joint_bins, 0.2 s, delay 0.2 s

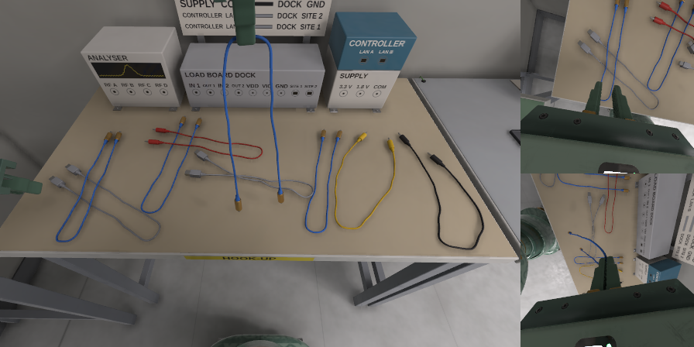R joints 121 8 -73 94 147 -137 44, 437 17 355, 33 0 -94, 94 10 33, 2. L joints 107 100 -99 138 99 -87 65, 375 403 130, 40 0 -92, 1 -100 0, 20. Torso joints 306. Base. Head 0 54. Camera 152 0 472, 59 0 -80, 0 -100 0

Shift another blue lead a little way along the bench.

128 128 128 128 128 128 128 1 128 128 128 128 128 128 128 46 128 128 128 128 128 128
